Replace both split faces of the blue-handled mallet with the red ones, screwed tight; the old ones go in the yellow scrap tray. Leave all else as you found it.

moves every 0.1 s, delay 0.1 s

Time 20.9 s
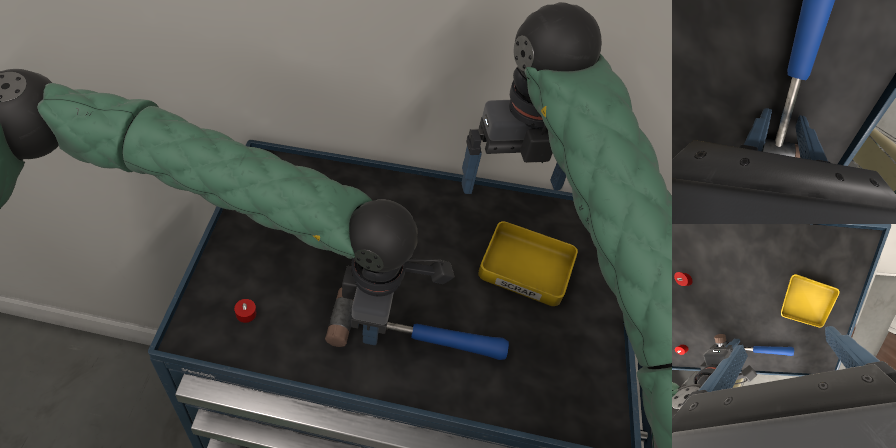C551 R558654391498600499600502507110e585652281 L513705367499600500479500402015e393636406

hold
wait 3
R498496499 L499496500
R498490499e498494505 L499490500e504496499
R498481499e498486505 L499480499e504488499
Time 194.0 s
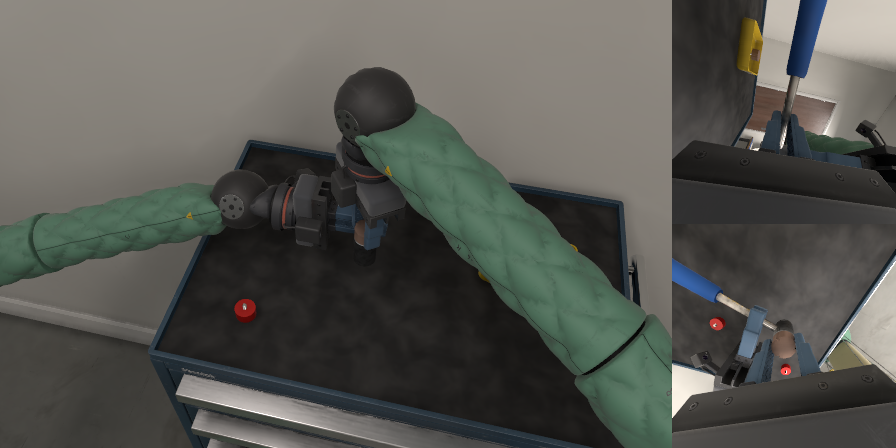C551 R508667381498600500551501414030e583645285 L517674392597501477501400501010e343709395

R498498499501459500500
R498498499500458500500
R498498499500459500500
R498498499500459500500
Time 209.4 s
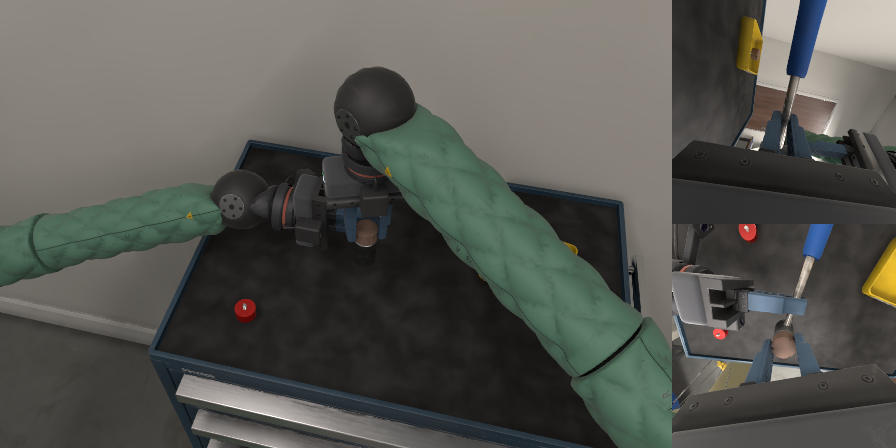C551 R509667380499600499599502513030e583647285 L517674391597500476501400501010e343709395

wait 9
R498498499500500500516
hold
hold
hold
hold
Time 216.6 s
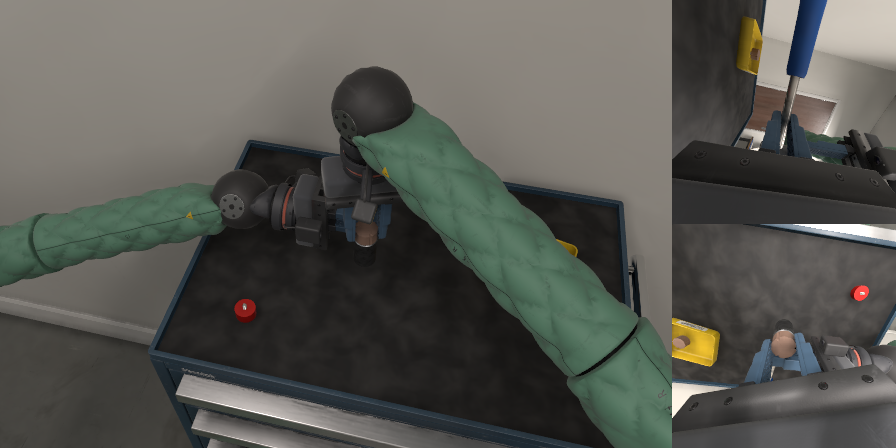C551 R509667383501600500401501487031e582649286 L517674391597500476501400501010e343709395

hold
R498498499500500500496
hold
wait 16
R498499499500495500500
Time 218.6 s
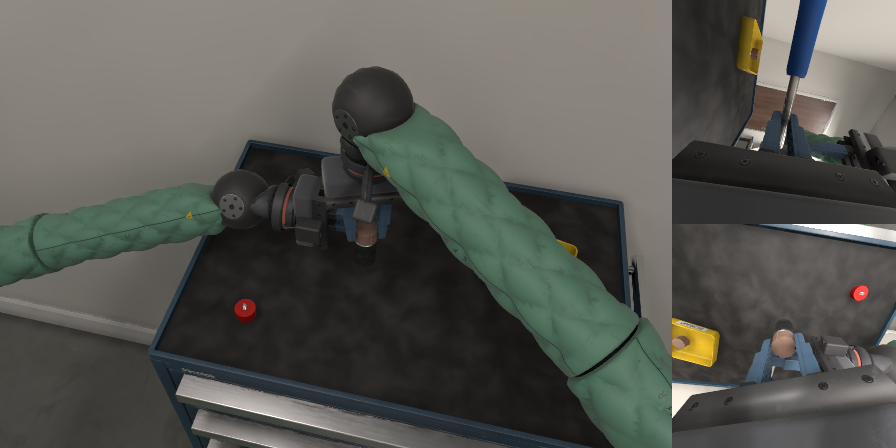C551 R509667383501600500401501487030e582649286 L517674391597500476501400501010e343709395

R498499499501480500500
R498498499500466500500
R499498499500459500500
R498498500500459500500
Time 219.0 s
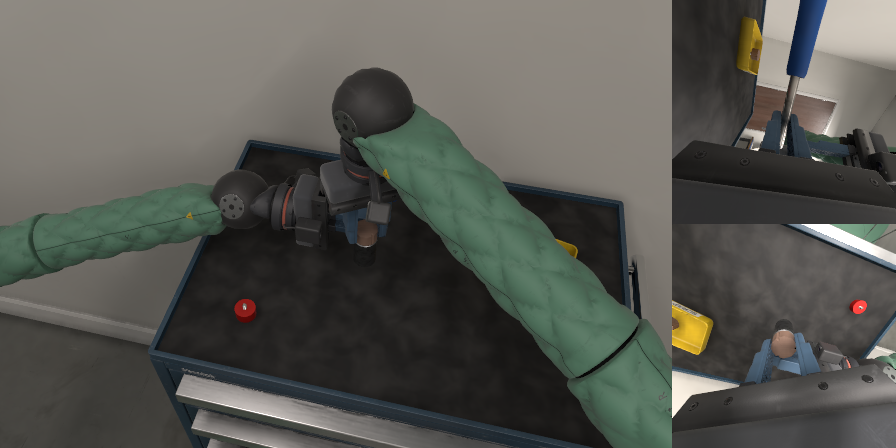C551 R509667383501600501411501455030e582649286 L517674391597500476501400500010e343709395

R498498499500459500500
R498498499500458500500
R498498499500458500500
R498498499500458500500
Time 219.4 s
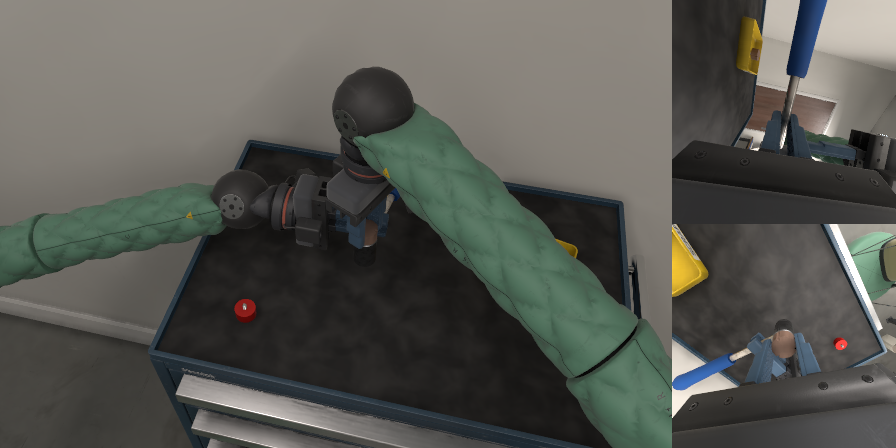C551 R508667382500600501451501413030e582650286 L517674391597500476501400500010e343709395

R498498500500458500500
R499498500500458500500
R499498499501458500500
R498498499501458500500
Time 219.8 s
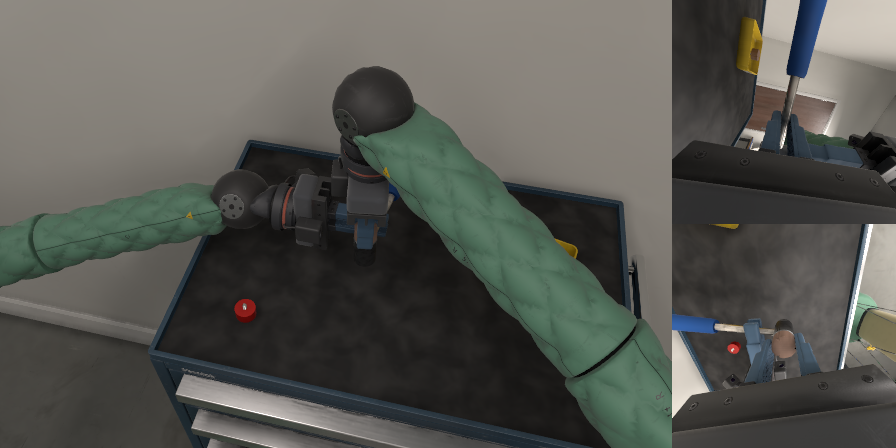C551 R508667381499600501508501400030e582650286 L517674391597500477501400501010e343709395

R498498499500458500500
R498498500500458500500 L498497498
R498498500500457500500
R498498499501457500500
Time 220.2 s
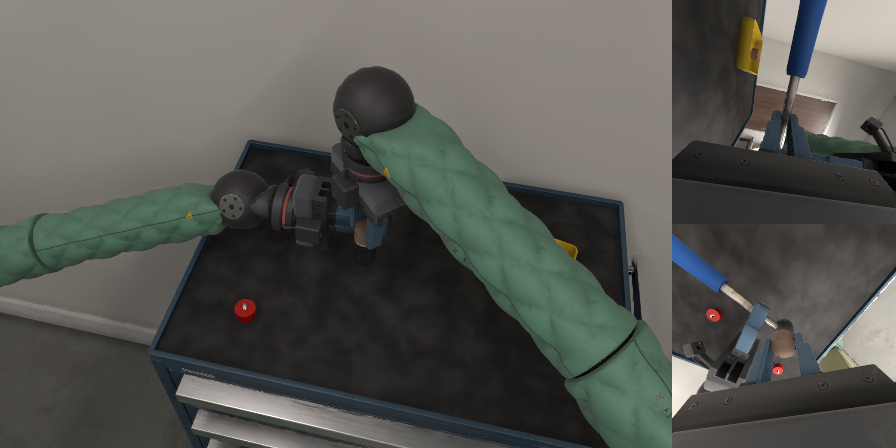C551 R508667380499600500563501422030e582651286 L517674391597501477501400501010e343709395

R499498499501458500500
R499498499501458500500
R499498500500458500500
R498498499500458500500
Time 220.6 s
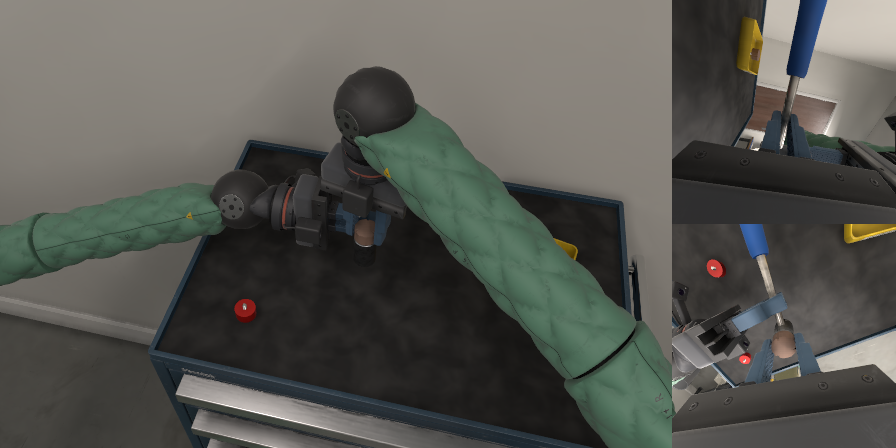C551 R509667380498600500596501471030e582651286 L517674391597501477501400500010e343709395

R498498499500463500500
R498499499500477500500
hold
hold
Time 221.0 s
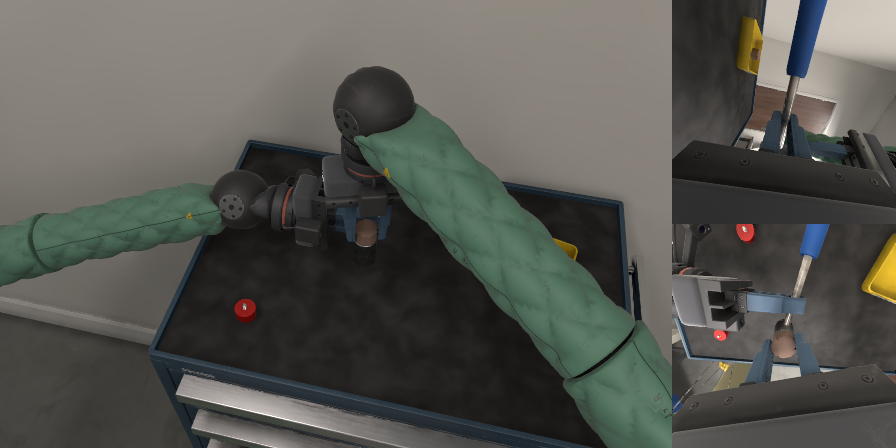C551 R509667380499600499599501513030e582651287 L517674391597501476501400501010e343709395

hold
hold
R498498499e500497501
hold
R498497499e500494502
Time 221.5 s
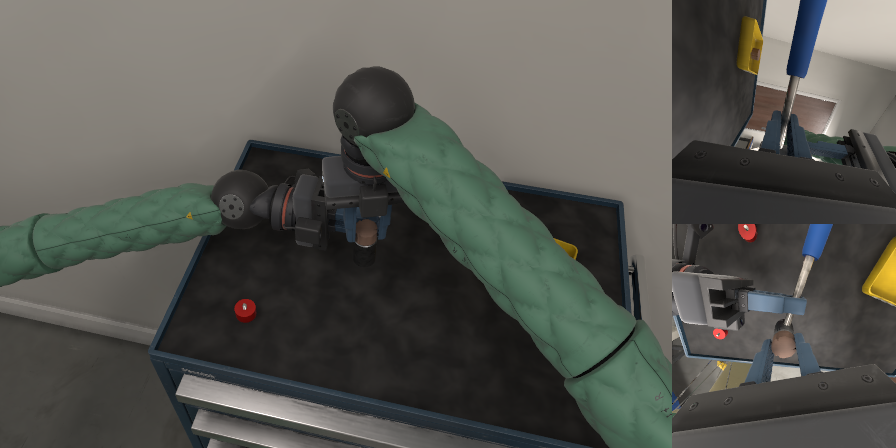C551 R509666380499600499599501513030e582650286 L517674391597500476501400501010e343709395

R498497499
Re500494501
R498499499e498504503
hold
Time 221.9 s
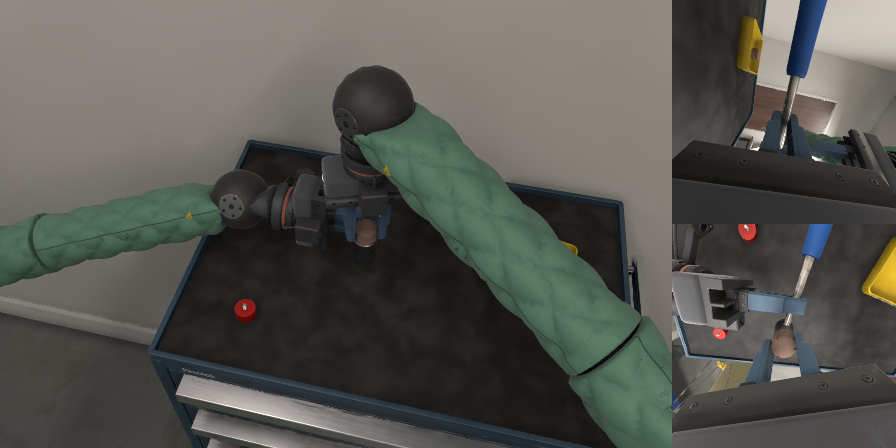C551 R509666380499600499599501513030e582647286 L517674391597500476501400501010e343709395

R498500499 L498499498
hold
hold
hold
hold
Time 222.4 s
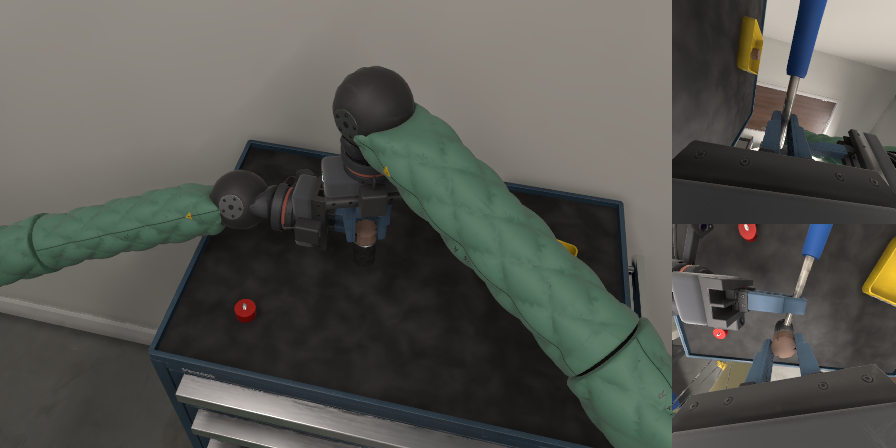C551 R509667380499600499599501513030e582649286 L517674391597501476501400501010e342709395

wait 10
R498498499500500500516
hold
hold
hold
hold
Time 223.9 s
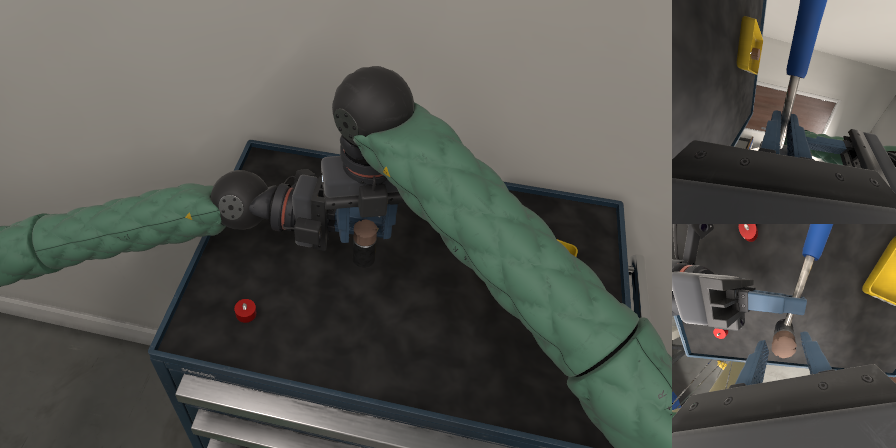C551 R509667380499600498599502513046e582649286 L517674391597500476501400501010e342709395

R499499499
hold
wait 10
R498498499500507500500
R498498500500519500500
